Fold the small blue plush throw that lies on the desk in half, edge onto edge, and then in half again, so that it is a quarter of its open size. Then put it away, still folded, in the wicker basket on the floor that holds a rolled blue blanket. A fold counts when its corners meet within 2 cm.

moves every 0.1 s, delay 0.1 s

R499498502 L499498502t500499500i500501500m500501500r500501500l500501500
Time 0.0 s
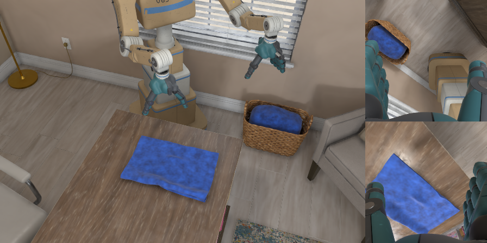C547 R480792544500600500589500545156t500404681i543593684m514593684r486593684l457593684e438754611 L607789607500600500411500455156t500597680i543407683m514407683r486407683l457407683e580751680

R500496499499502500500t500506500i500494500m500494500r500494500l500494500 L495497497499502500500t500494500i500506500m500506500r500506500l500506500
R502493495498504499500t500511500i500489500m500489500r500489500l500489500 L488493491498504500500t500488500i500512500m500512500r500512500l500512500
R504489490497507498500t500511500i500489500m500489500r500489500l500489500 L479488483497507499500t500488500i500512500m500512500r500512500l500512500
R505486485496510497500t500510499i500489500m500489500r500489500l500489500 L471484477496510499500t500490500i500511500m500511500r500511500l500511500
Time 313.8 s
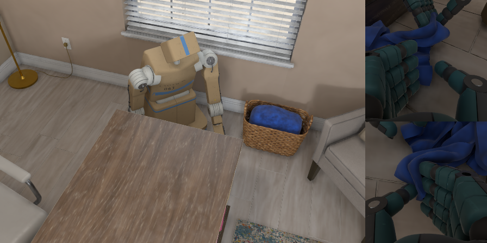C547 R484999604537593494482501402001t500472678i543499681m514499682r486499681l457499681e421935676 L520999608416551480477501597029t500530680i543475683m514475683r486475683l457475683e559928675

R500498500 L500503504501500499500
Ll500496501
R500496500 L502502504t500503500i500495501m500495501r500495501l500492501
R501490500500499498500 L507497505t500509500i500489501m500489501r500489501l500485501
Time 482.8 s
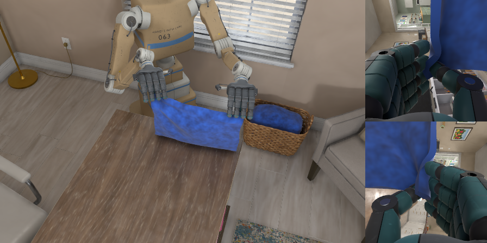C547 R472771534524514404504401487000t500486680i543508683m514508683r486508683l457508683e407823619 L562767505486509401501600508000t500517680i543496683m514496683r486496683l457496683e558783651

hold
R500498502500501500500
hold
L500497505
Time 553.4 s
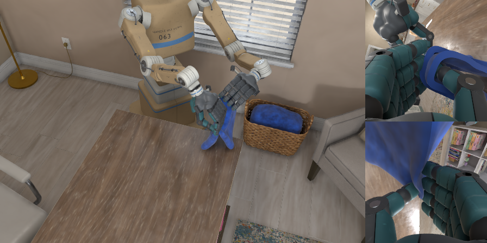C547 R542794512551579466578441479002t500473678i543502683m514502683r486502683l457501683e463773598 L556787546431517430481590540002t500519680i543492684m514492684r486492684l457492684e577802668

hold
hold
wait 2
R498494501499500500500 L500495502
R498489500498500499500 L500492502
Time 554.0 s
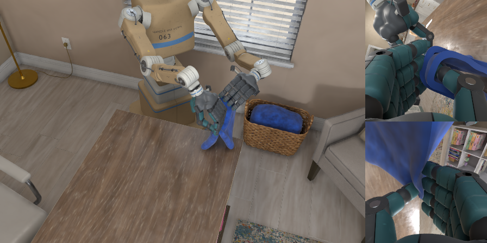C547 R542794512551579466578441479002t500473678i543502683m514502683r486502683l457501683e463773598 L556787546431517430481590540002t500519680i543492684m514492684r486492684l457492684e577801668

R498487500 L500491502500500500500
R498488500499500499500 L500492502
R498487500499500499500 L500492501
R498487500 L500491501
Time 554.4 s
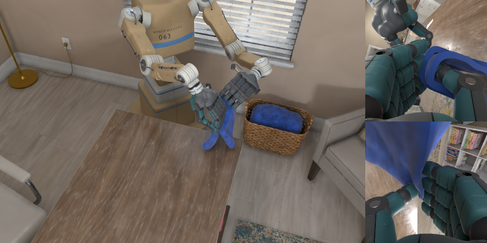C547 R542789511552578465577439480002t500473678i543502683m514502683r486502683l457501683e463770597 L556784546431517430481589540002t500519680i543492684m514492684r486492684l457492684e577800667

R498487501499500499500 L500491501
R499488501 L500492502
hold
R499497502
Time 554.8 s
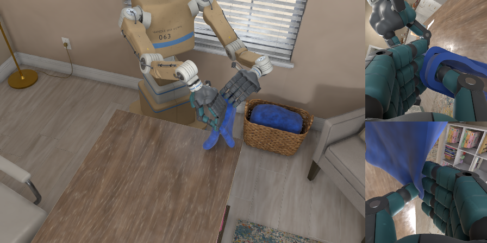C547 R542785511553577464576438480002t500473678i543502683m514502683r486502683l457501683e463768597 L557781545431517430481590540002t500519680i543492684m514492684r486492684l457492684e578798667

hold
hold
hold
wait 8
R501499501497499495500 L503498501501499500500
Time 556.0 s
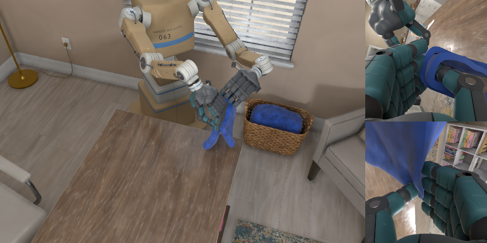C547 R542785511553577464576438480002t500473678i543502683m514502683r486502683l457501683e463768597 L557781545431517430481590540002t500519680i543492684m514492684r486492684l457492684e578798667

R504501499495499490500 L506499499
R505503497495499488500 L507500498500498500500
R506502497495499487500 L507500499
R506502498495499487500 L507499499500498500500
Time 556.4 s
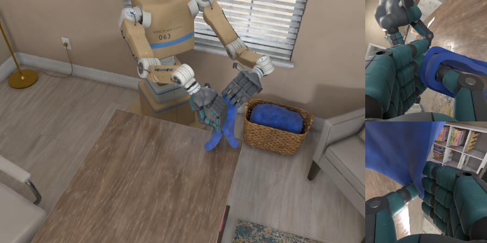C547 R545786509565565460566426486002t500474678i543502683m514502683r486502683l457502683e458779597 L560782544432517428480589540002t500519680i543492684m514492684r486492684l457492684e578797666

R506502498495499488500 L507498499500498500500
R505502497494499488500 L507499499500498500500
R506502497494499487500 L507500499500498500500
R506503498495499487500 L507500499500498500500
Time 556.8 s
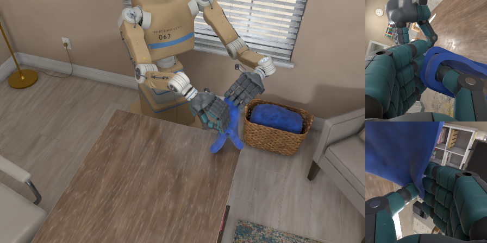C547 R548787507576549457551414493002t500474677i543502683m514502683r486502683l457502683e454788599 L563783542434517427479589540002t500519680i543492684m514492684r486492684l457492684e579796666

R506502498495499487500 L507499499500498500500
R505501498495499488500 L506499499
R504501498495499490500 L505499500500499500500
hold
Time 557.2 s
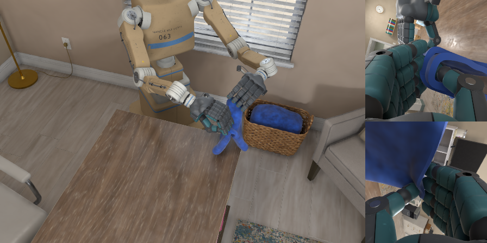C547 R550788506583533455536407499002t500475677i543502683m514502683r486502683l457502683e452795601 L566784541436518426479589540002t500519680i543492684m514492684r486492684l457492684e580794666

R500499501 L501497502
hold
hold
L499497503
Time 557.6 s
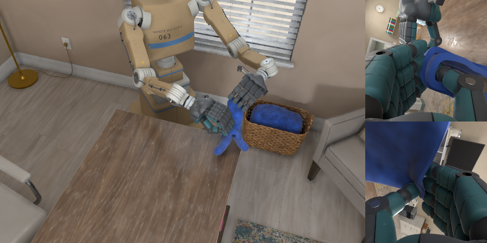C547 R551788506584531455535406500002t500475677i543502683m514502683r486502683l457502683e452795601 L566784540436518425479589539002t500519680i543492684m514492684r486492684l457492684e580794666

hold
hold
hold
hold
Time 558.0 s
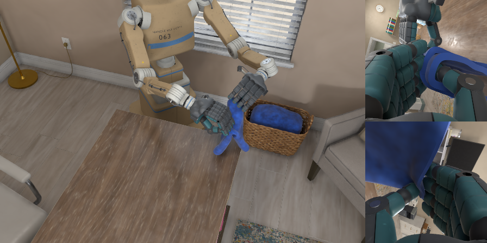C547 R551789506584531455535406500002t500475677i543502683m514502683r486502683l457502683e452795601 L566784540436518425479589539002t500519680i543492684m514492684r486492684l457492684e580794666

hold
hold
hold
hold
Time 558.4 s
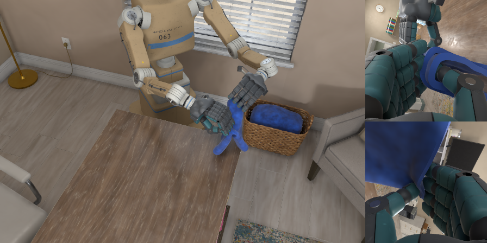C547 R551789506584531455535406500002t500475677i543502683m514502683r486502683l457502683e452795601 L566784540436518425479589539002t500519680i543492684m514492684r486492684l457492684e580794666

hold
hold
hold
hold
